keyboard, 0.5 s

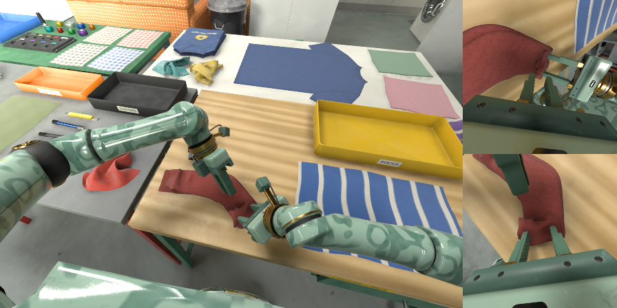R 47 530 205, -40 82 41, 72 0 70, 40. L -9 479 253, 43 79 -44, 56 -61 -56, 20. Base. Head 10 52. Camera 1405, 0 79 62, 100 0 0

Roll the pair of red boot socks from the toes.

R> f2 L> a2 r7 w2 i2 j2
